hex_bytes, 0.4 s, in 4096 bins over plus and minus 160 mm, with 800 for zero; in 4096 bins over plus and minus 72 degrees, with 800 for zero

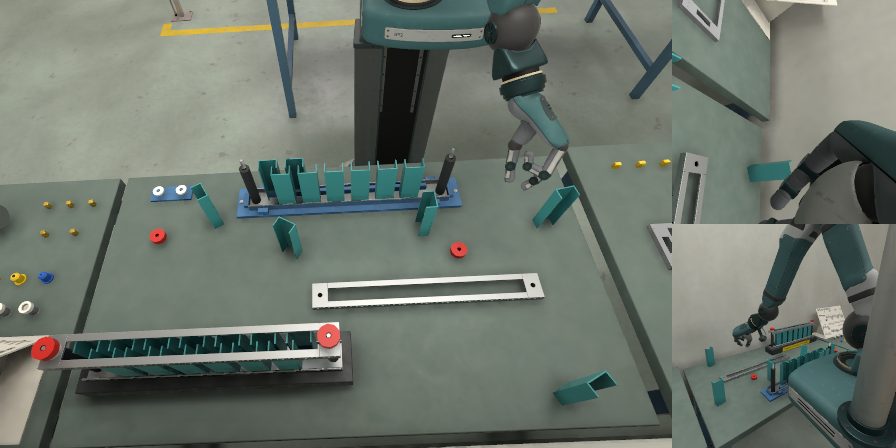R 290 544 398, -27 86 -43, 76 -8 -65, 4, tips 15 33 125, 15 61 125, 6 44 74. Base. Camera 773, -4 86 50, 100 4 0

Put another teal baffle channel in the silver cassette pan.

7F87FE806800800800F41800800800800800800800800800A947D772D
